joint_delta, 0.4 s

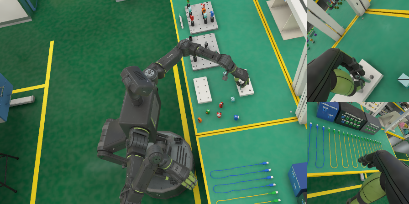R joints 144 81 -87 116 -88 115 -131, 319 -403 331, 0 0 -100, 94 -34 0, 96, tips 15 -12 123, 21 106 124, 4 106 125, -13 107 122, -28 104 102. L joints 82 57 -76 91 70 -64 28, 584 302 78, 0 0 -100, -99 15 0, 5, tips 14 -36 124, 24 -56 126, 6 -57 125, -10 -41 60, -22 -41 54. Torso joints 280. Camera 519 -871 1750, -24 51 -83, 97 15 -19

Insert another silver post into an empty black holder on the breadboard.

R501499500498500501499500 L518653498596570505442495t502494498i499505498m500502499r500500500l500500500 T499
